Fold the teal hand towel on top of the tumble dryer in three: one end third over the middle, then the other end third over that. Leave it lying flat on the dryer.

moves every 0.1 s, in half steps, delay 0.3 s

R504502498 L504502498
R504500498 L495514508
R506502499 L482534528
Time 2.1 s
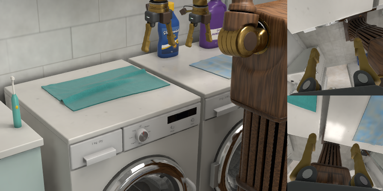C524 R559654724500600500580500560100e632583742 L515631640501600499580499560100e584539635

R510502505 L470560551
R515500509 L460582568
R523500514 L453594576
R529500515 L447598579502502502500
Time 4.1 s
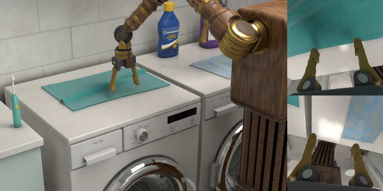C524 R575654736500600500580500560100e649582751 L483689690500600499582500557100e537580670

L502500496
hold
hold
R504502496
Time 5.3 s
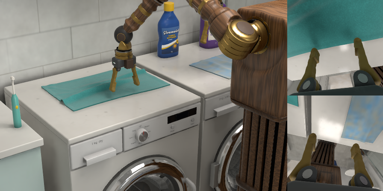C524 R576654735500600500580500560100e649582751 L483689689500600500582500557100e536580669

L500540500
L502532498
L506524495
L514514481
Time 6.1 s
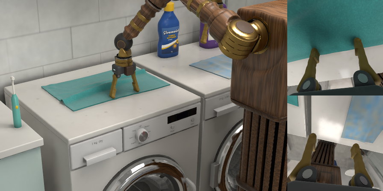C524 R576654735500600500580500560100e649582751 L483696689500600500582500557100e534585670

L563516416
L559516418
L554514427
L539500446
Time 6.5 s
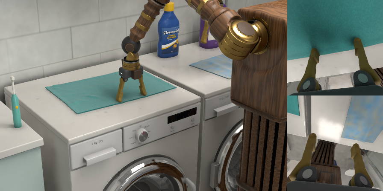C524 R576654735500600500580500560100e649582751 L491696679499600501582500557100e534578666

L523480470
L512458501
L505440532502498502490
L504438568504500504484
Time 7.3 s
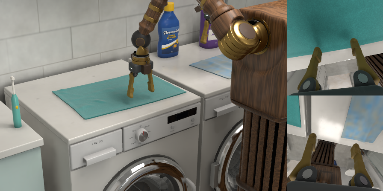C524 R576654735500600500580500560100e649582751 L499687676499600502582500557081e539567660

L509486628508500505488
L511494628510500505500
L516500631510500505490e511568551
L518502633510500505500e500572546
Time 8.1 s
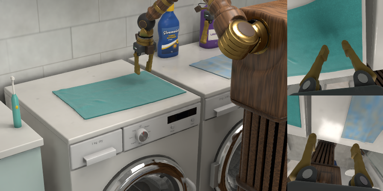C524 R576654735500600500580500560100e649582751 L501681719493599510582500557036e555575677

L510528616510500505500
L510536589508500505500
L509540561
L507532530
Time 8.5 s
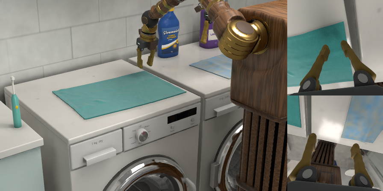C524 R576654735500600500580500560100e649582751 L503684742490598515582500557034e554585682

L505518510504500502500
hold
hold
L501500492
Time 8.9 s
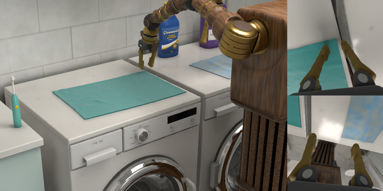C524 R576654735500600500580500560100e649582751 L504689753488598517582500557034e554598686

hold
L499504492502502502500
L495514494504506502500
L493524495506508503500
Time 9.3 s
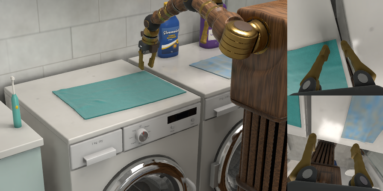C524 R576654735500600500580500560100e649582751 L504690753488598518582500557034e553599686

L495530494
L499526494
L503518494
L505512492500500500489
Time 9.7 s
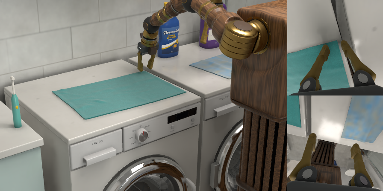C524 R576654735500600500580500560100e649582751 L503692753487597520584500555034e552600686

L503508490
L503508490500500498482
L501506490
L501504490502500498493
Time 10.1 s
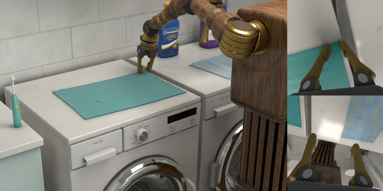C524 R576654735500600500580500560100e649582751 L502695753486597521584500554024e551602686

L499504488502500498494
L499502488
L499500488
L497490486
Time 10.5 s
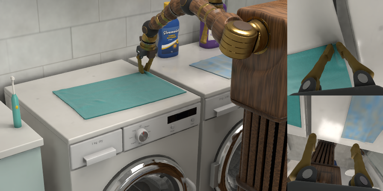C524 R576654735500600500580500560100e649582751 L502695752487597521584500554007e551602686

L490474483
L482450477
L469428473502500502500
L457414464504500504500
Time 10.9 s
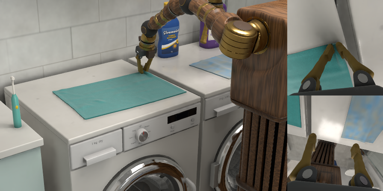C524 R576654735500600500580500560100e649582751 L501695752487597521584499554007e550601686

L444412457506500503500
L433418450506500503500
L425430444508500505500
L416448439508500505500
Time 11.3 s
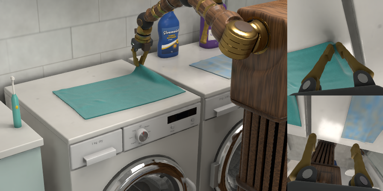C524 R576654735500600500580500560100e649582751 L495684748486597522584500554007e549593683

L410468434508500505500
L408492432508500505500
L410516432509498507500
L414538435509498507500
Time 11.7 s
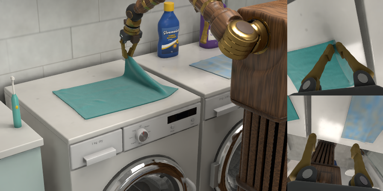C524 R576654735500600500580500560100e649582751 L482672740484595527584499554007e543584676

L420558439508498505500
L429572444507500505500
L437580451
L452578460
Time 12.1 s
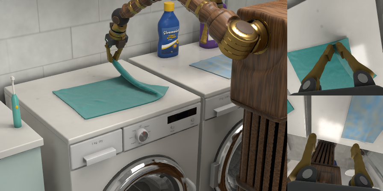C524 R576654735500600500580500560100e649582751 L467675729481593531584500554007e532584668

L467568469502500502500
L480550478
hold
L499510490
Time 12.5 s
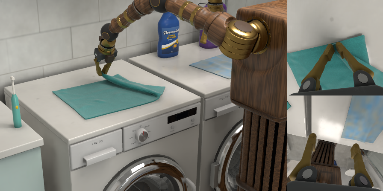C524 R576654735500600500580500560100e649582751 L456688723479592533584500554007e522594664

hold
hold
hold
hold
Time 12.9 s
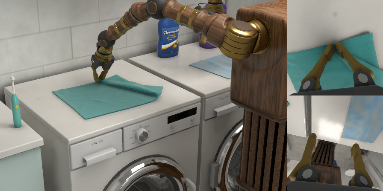C524 R576654735500600500580500560100e649582751 L454693721479592533585500553007e520599662

hold
hold
hold
hold
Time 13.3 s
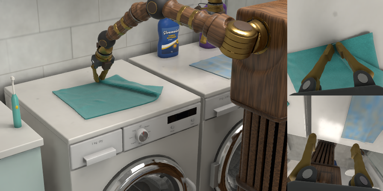C524 R576654735500600500580500560100e649582751 L454693721479592533584500554007e520599662

hold
hold
hold
hold
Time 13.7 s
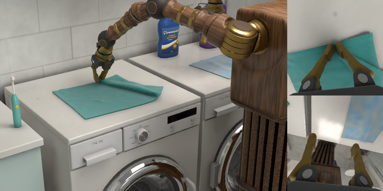C524 R576654735500600500580500560100e649582751 L454693721479592533584500554007e520599662

hold
hold
hold
hold
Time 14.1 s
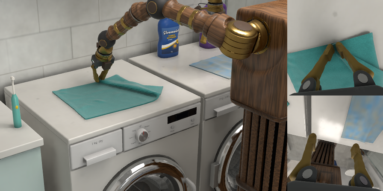C524 R576654735500600500580500560100e649582751 L454693721479592533584500554007e520599662

hold
hold
hold
hold
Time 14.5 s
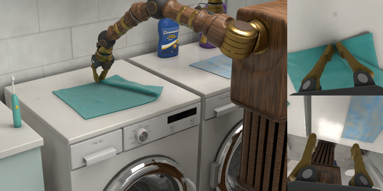C524 R576654735500600500580500560100e649582751 L454693721479592533584500554007e520599662

L491498487
L478498480500498500510
L474498476
L478498478500500500514
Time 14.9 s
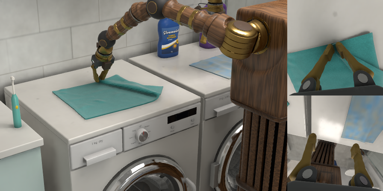C524 R576654735500600500580500560100e649582751 L454693721479592533584500554007e520599662

L482498477
L480496476502500500504
L471492468
L471486466500500500504
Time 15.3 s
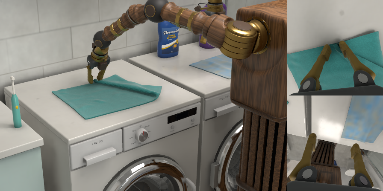C524 R576654735500600500580500560100e649582751 L449693719479592533584500554026e518602661

L493468466498500500500
L526452472494498499500e513484515
L570446478490498495500e535446529
L605452479485498491500
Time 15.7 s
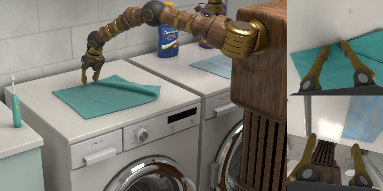C524 R576654735500600500580500560100e649582751 L444691715480592533584499554034e515605658

L625466481483498489500
L635476482483498487500
L641488484483498487500
L645496485483498487500
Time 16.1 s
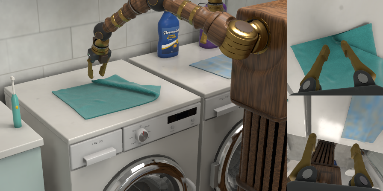C524 R576654735500600500580500560100e649582751 L455683713482594528584500554034e520592659

L645502485483498487500
L645504487483498487500
L646510489481498488500
L646514491481498488500
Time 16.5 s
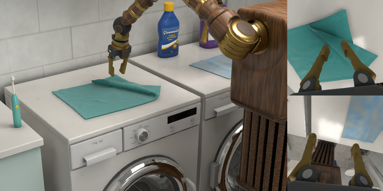C524 R576654735500600500580500560100e649582751 L477681710488597519583500555034e532577663

L644524491481500488500e575518558
L636530492483500487500e567526554
L612540490487500489500
L580544493491498493500
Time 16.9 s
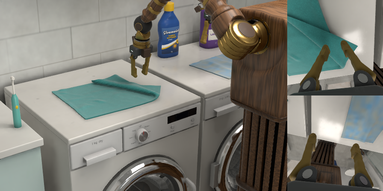C524 R576654735500600500580500560100e649582751 L500682709494599509583500556034e545571669

L546534494
L522520496498500496500
hold
L504502496
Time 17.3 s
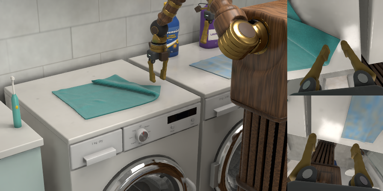C524 R576654735500600500580500560100e649582751 L517688708499600502583500556034e556571675

L502502496500500500500
hold
L500504498500494500500
L496510498500486500500
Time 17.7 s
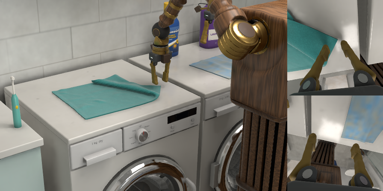C524 R576654735500600500580500560100e649582751 L519690708500600501583499556034e556573676

L494520499498482500500
L496532496498484500500
L498534496
L500528496
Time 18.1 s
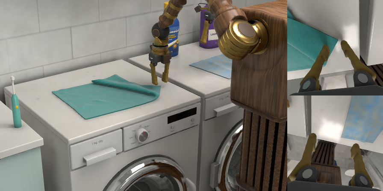C524 R576654735500600500580500560100e649582751 L519691708500600501580500560034e556573676

L500516496502498500489
L499506494
L499506494502500500490
L497506494500500500490
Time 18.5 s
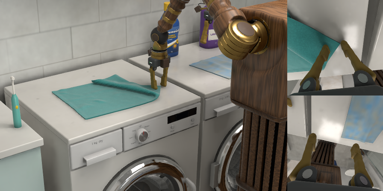C524 R576654735500600500580500560100e649582751 L518695708500600499577500564034e555577678

L497504494500500500490
L495504492500500500490
L497502494500500500493
L497500494500500500494
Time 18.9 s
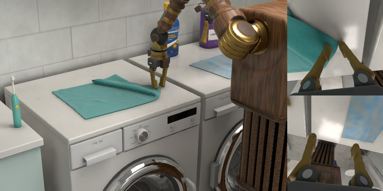C524 R576654735500600500580500560100e649582751 L517695708500600500577500564018e554577678

L497488494
L495472490
L491450485502498500500
L486428475502492500500
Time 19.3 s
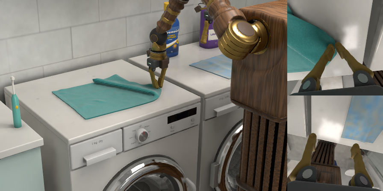C524 R576654735500600500580500560100e649582751 L517696707500600499577501564003e554578678

L479416462500486500500
L469414447500480500500
L462424431500476498500e492472473
L455436418500472498500
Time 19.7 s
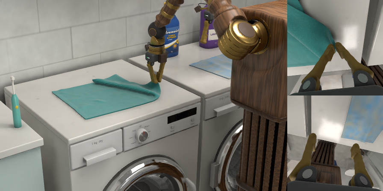C524 R576654735500600500580500560100e649582751 L515687705500600500575500566003e554572675

L450454410500470500500
L447472402500468500495
L445492400500468500500
L447512400500468500500
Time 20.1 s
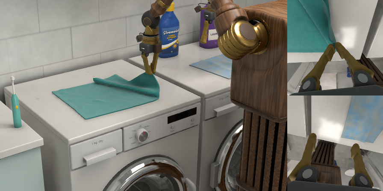C524 R576654735500600500580500560100e649582751 L508674694500600500566500575003e555563667

L448532406498468500500
L450556412498470500500
L455572424498476500500
L464584435500482502500
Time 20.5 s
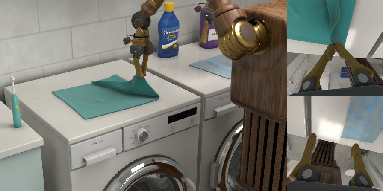C524 R576654735500600500580500560100e649582751 L499673679500600501551499586002e549559660

L474580450500488502500
L483570465
L490550479
hold
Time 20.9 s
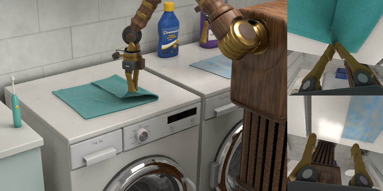C524 R576654735500600500580500560100e649582751 L492685667501600500539500592002e536565656

L499512494
hold
hold
hold
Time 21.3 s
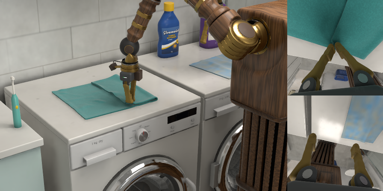C524 R576654735500600500580500560100e649582751 L489692664500600500538500593002e529571654

hold
hold
L502502496
hold
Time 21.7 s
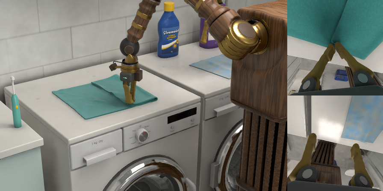C524 R576654735500600500580500560100e649582751 L490693664500600500538500593002e529571654

hold
hold
hold
hold
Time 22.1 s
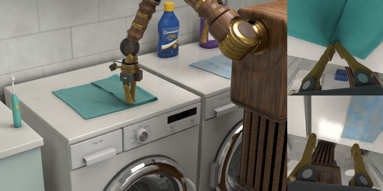C524 R576654735500600500580500560100e649582751 L490693664500600500538500593002e529571654

hold
hold
hold
hold
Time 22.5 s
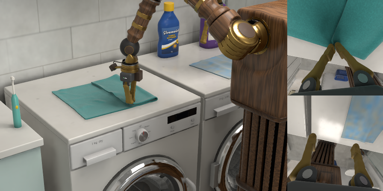C524 R576654735500600500580500560100e649582751 L490693664500600500538500593002e529571654

hold
hold
hold
hold
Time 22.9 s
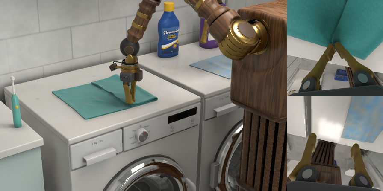C524 R576654735500600500580500560100e649582751 L490693664500600500538500593002e529571654

hold
hold
hold
hold
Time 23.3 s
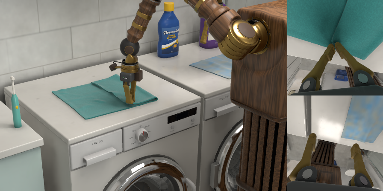C524 R576654735500600500580500560100e649582751 L490693664500600500538500593002e529571654

L491500491
L481500488
L473500484
L472502482500500500515
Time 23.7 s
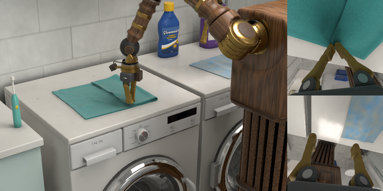C524 R576654735500600500580500560100e649582751 L490693664500600500538500593002e529571654

L478502482
L486502479500500500518
L488502475
L489502467
